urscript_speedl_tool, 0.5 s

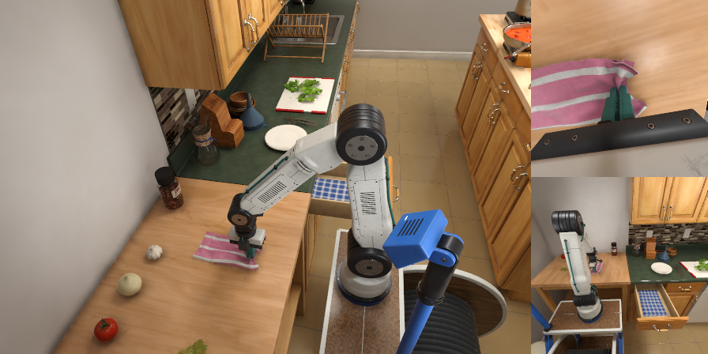R -132 991 725, 0 100 0, 96 0 -29, 3. Camera 1924, -5 66 75, 100 8 0

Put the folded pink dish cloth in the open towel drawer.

speedl(in_tool([0.002, -0.009, -0.047, 0.00, 0.00, 0.00]), a=5)
rq_move(246)
